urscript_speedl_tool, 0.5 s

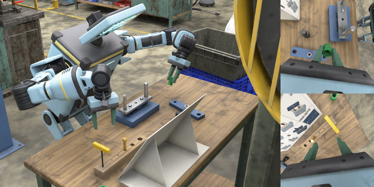R -146 726 1150, 0 100 0, -91 0 -41, 63. L 159 767 1646, -39 87 -31, -63 -1 78, 29. Base. Camera 940, 0 46 89, 100 1 0

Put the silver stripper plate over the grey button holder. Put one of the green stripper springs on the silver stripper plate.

speedl(in_tool([0.125, 0.079, 0.013, -0.01, 0.00, 0.70]), a=5) # right
rq_move(122) # right
speedl(in_tool([0.112, 0.005, 0.069, 0.07, -0.35, -0.16]), a=5) # left
rq_move(255) # left
set_base([0.000, 0.000, 0.000])
